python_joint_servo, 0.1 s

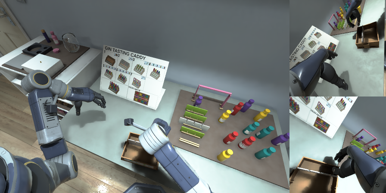R joints -23 9 -29 109 -26 -100 66, 370 0 116, -3 11 -99, 94 -34 -6, 24, tips 15 28 125, 24 66 126, 6 67 125, -10 40 66, -22 39 59. L joints 43 29 -13 97 50 -115 -65, 427 300 183, 0 0 -100, -50 87 0, 96, tips 15 12 123, 21 -106 124, 4 -106 125, -13 -107 122, -28 -104 102. Torso joints 635. Base. Camera 108 11 710, 63 8 -78, 12 -99 0
right.servo_j([-0.404, 0.153, -0.501, 1.903, -0.461, -1.743, 1.143])
right.gripper.move(0.024)
right.move_thumb(0.015, 0.028, 0.125)
right.move_index(0.024, 0.066, 0.126)
right.move_middle(0.006, 0.067, 0.125)
right.move_ring(-0.010, 0.040, 0.066)
right.move_little(-0.022, 0.039, 0.059)
left.servo_j([0.751, 0.509, -0.234, 1.686, 0.865, -2.014, -1.138])
left.gripper.move(0.096)
left.move_thumb(0.015, 0.012, 0.123)
left.move_index(0.021, -0.106, 0.124)
left.move_middle(0.004, -0.106, 0.125)
left.move_ring(-0.013, -0.107, 0.122)
left.move_little(-0.028, -0.104, 0.102)
torso.move(0.635)
base.move(0.000, 0.000, 0.000)

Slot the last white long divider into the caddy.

right.servo_j([-0.300, 0.117, -0.435, 1.927, -0.444, -1.657, 0.975])
right.move_thumb(0.015, 0.027, 0.124)
right.move_middle(0.006, 0.067, 0.126)
right.move_little(-0.021, 0.039, 0.059)
